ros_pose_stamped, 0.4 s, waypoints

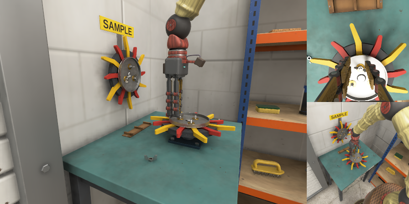R 583 -189 111, 0 0 -100, -14 -99 0, 34. Base. Camera 431 372 260, 39 -90 -21, -92 -39 0
pose: {position: {x: 0.5834, y: -0.1889, z: 0.1106}, orientation: {x: -0.998, y: 0.069, z: 0.001, w: 0.002}}
gripper: {position: 0.0344}
base: {forward: 0.0000, left: 0.0000, turn_left: 0.000}

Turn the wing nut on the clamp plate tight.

pose: {position: {x: 0.5517, y: -0.1783, z: 0.1070}, orientation: {x: -0.998, y: 0.069, z: -0.001, w: 0.000}}
base: {forward: 0.0000, left: -0.0001, turn_left: -0.001}
